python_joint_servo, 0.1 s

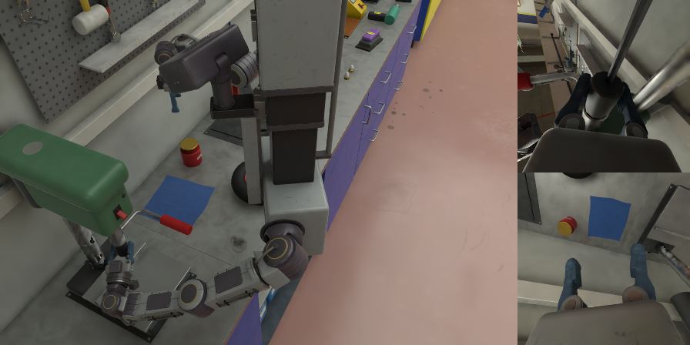R joints 169 2 -38 86 -39 -81 0, 343 -375 1407, 0 0 -100, 0 100 0, 72. L joints 63 13 97 30 -14 -78 -102, 523 30 1170, -1 -98 19, 100 -1 0, 34. Torso joints 671. Base. Camera 106 796 2245, -2 -70 -72, -100 6 -4
right.servo_j([2.941, 0.038, -0.667, 1.509, -0.672, -1.419, 0.005])
right.gripper.move(0.072)
left.servo_j([1.104, 0.224, 1.698, 0.520, -0.237, -1.363, -1.775])
left.gripper.move(0.034)
torso.move(0.671)
base.move(0.000, 0.000, 0.000)

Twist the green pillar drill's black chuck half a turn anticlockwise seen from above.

right.servo_j([2.941, 0.039, -0.667, 1.507, -0.672, -1.420, 0.005])
left.servo_j([1.064, 0.441, 1.619, 0.957, -0.386, -0.944, -1.751])
left.gripper.move(0.000)
